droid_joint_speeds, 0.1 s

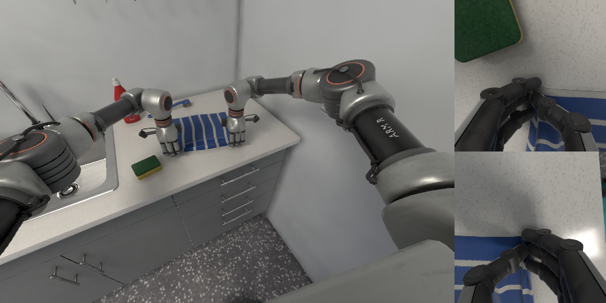R joints 97 23 -124 57 -66 68 29, 685 -214 152, 1 0 -100, -100 4 -1, 0, tips 0 -12 143, 23 -1 144, 0 4 146, -23 -1 144. L joints 84 5 -93 38 -91 83 31, 698 52 154, 1 0 -100, 100 -4 1, 0, tips 0 8 145, 23 4 143, 0 -8 148, -23 2 145. Torso joints 725. Base. Camera 127 -22 683, 68 -19 -71, -27 -96 0

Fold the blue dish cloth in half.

[0.00, 0.00, 0.00, -0.01, 0.00, 0.00, -0.01, 1.00, 0.000, 0.000, 0.000, 0.000, 0.000, 0.000, 0.000, 0.000, 0.000, 0.000, 0.000, 0.000, 0.00, 0.00, 0.00, -0.01, 0.00, 0.00, -0.01, 1.00, 0.000, 0.000, 0.000, 0.000, 0.000, 0.000, 0.000, 0.000, 0.000, 0.000, 0.000, 0.000, 0.000, 0.000, 0.000, 0.00]
